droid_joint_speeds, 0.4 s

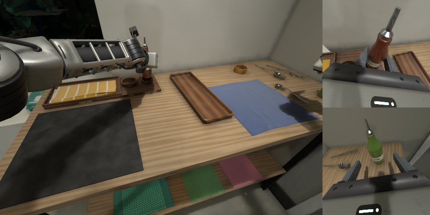R joints 100 98 -98 92 30 -78 80, 344 -745 909, 14 -85 -50, -99 -17 0, 93. L joints 101 -13 -118 44 -110 30 -120, 686 -150 897, 79 -36 -50, -42 -91 0, 41. Torso joints 255. Base. Camera 121 -27 1138, 73 -24 -64, -31 -95 0

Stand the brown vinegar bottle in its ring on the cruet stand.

[0.00, 0.00, 0.00, 0.00, 0.00, 0.00, 0.00, 0.15, -0.03, -0.01, 0.00, -0.04, 0.01, -0.02, -0.03, 0.72, 0.000, 0.000, 0.000, 0.000]
